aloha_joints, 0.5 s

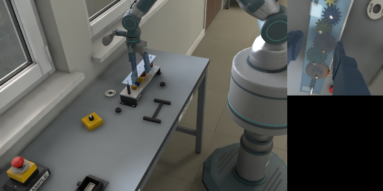R joints -32 43 96 -1 39 105, 537 309 110, 4 1 -100, 96 29 4, 60. Torso joints 170. Base. Camera -342 1108 858, 57 -55 -61, -73 -68 -8
[-0.551, 0.747, 1.678, -0.013, 0.675, 1.839, 0.66, 0.170, 0.000, 0.000, 0.000]

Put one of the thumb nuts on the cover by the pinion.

[-0.550, 0.709, 1.667, -0.012, 0.724, 1.837, 0.66, 0.170, 0.000, 0.000, 0.000]
